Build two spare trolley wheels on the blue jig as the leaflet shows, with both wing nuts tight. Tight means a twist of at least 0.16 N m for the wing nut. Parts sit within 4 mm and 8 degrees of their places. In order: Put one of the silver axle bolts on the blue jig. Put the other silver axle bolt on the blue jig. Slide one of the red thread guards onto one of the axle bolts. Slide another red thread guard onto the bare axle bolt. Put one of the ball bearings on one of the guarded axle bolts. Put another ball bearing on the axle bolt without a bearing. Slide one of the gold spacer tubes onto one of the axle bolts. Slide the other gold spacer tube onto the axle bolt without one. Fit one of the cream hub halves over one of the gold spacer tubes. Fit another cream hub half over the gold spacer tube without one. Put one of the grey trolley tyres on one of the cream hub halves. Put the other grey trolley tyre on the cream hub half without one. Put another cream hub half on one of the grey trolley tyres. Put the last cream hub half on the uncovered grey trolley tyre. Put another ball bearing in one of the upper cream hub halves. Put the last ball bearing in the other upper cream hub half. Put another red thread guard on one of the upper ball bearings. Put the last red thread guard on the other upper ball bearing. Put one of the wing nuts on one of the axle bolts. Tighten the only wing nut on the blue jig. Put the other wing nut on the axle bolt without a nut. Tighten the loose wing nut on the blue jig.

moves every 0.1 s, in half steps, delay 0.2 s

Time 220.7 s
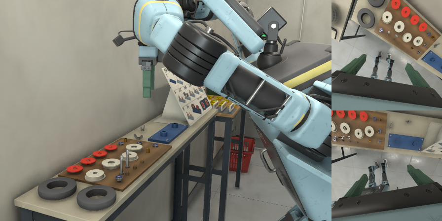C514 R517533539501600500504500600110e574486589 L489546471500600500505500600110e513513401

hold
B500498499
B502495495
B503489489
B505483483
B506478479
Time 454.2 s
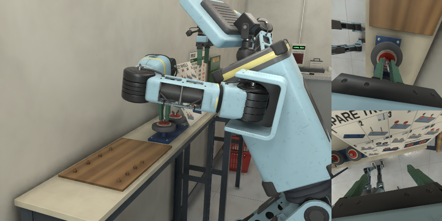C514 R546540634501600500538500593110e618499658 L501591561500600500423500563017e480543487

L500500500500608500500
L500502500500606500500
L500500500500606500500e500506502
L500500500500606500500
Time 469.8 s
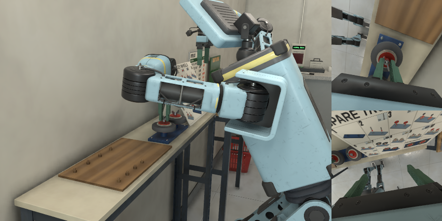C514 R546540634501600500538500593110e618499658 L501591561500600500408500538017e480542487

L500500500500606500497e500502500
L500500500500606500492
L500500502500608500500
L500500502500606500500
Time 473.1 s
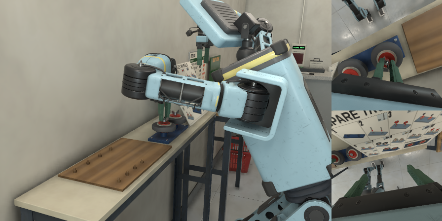C514 R546540633501600500538500593110e618499658 L501591561500600500413500451017e480540487

L500500500500606500500
L502500502502604500500e500506502
L502500502500604500500
L500500500500606500500
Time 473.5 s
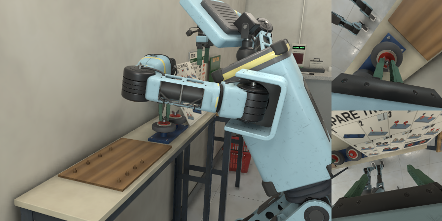C514 R546540634501600500538500593110e618499658 L501591561500600500400500500017e480542487

L500500500500608500500
L500500500500606500500
L500500500500606500500
L500500500500606500500e500502500
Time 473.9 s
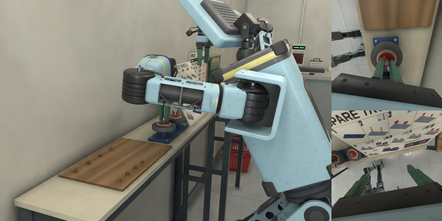C514 R546540634501600500538500593110e618499658 L501591562500600500429500571017e480544488

L500500500500606500500
L500500500500606500500
L500500500500606500500
L500500500500606500500
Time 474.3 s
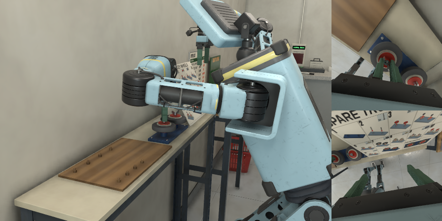C514 R546540633501600500538500593110e618499658 L501591561500600500500500600017e480545488

L500500500500606500500
L500500502500592500531
L500500502500520500500
L500500500500442500500e500488498
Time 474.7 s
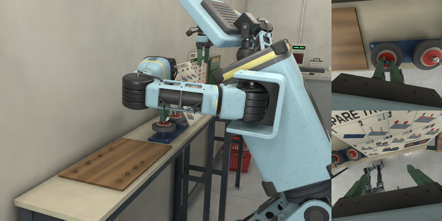C514 R546540633501600500538500593110e618499658 L501591561500600500576500565017e480548488

L500500498500402500500
L500500500500394500500
L500500500500394500500
L500500500500394500500
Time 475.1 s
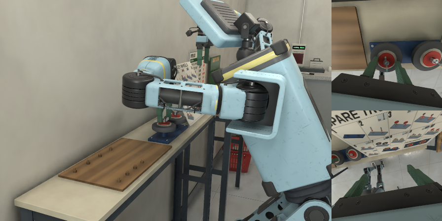C514 R546540634501600500538500593110e618499658 L501591561500600500544500590048e480546488

L500500500500394500500
L500500500500396500500e500490498
L500500500500394500500
L500500500500396500500
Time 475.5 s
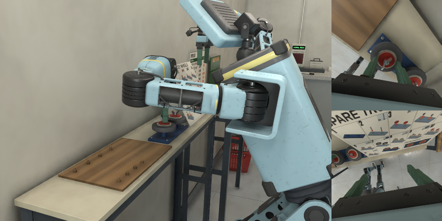C514 R546540633501600500538500593110e618499658 L501591562500600500468500595048e480545488

L500500500500396500500e501486496
L500500500500396500500
L500498500502394500500
L500500500502394500500
